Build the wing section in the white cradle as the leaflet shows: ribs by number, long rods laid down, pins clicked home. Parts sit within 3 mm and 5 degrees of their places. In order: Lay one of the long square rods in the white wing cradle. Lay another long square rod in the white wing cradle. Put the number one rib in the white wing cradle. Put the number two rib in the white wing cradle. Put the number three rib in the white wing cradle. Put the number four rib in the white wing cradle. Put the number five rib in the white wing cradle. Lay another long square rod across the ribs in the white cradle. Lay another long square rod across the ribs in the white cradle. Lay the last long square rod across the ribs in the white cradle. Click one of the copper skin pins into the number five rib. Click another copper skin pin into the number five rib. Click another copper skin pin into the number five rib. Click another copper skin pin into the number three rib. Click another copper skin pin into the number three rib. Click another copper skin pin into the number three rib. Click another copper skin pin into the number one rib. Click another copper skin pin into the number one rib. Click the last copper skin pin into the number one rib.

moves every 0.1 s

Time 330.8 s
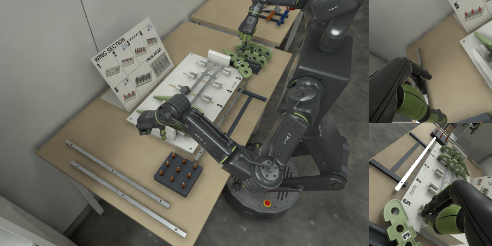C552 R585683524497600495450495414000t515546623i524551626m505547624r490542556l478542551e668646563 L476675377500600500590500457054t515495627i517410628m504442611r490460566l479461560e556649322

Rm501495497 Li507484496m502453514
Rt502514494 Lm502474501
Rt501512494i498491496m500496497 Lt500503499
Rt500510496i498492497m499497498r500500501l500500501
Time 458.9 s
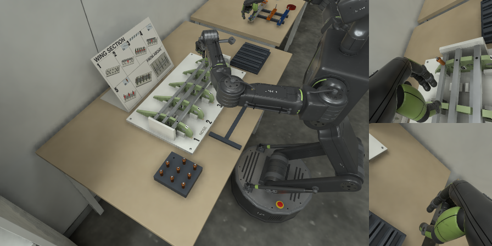C552 R593676580500600500409500542011t515528625i515565626m507543574r490540566l478539560e690642560 L531687500498600506505506400025t515473624i523434625m506433625r490460566l478461559e543645395

L490500444e497498448
L489501444499498500500
L489498444500497500500
L489499444500497500500
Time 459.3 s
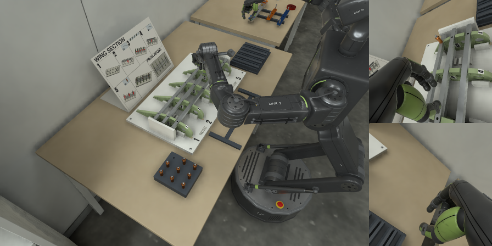C552 R593676580500600500409500542011t515528625i515565626m507543574r490540566l478539560e689644560 L526686474498600505510506401025t515473624i523434625m506433625r490460566l478461559e543645372

L489500444500498500500
L489500445500498500500e513501454
L489500445499498499500
L489499445499498500500
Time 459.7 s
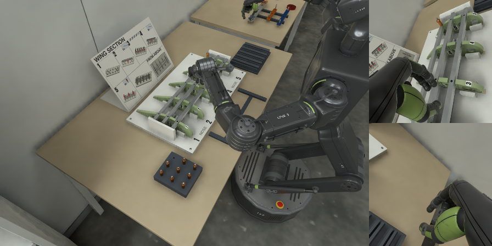C552 R593675580500600500409500542011t515528625i515565626m507543574r490540566l478539560e689643560 L522687453497600506513506401025t515473624i523434625m506433625r490460566l478461559e549646352

L489500445500498500500
L489499445500497500500
L489499445500497500500
L489500445499497500500
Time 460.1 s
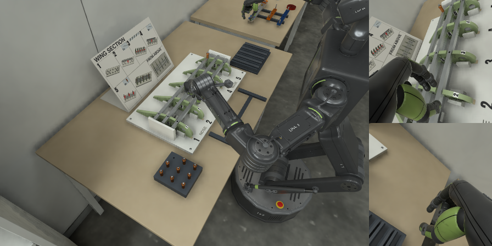C552 R593676580500600500409500542011t515528625i515565626m507543574r490540566l478539560e690643560 L517687427497600506517506402025t515473624i523434625m506433625r490460566l478461559e559648336

L489500445
L489499445500498500500
L489499446500497500500
L489499445500497500500
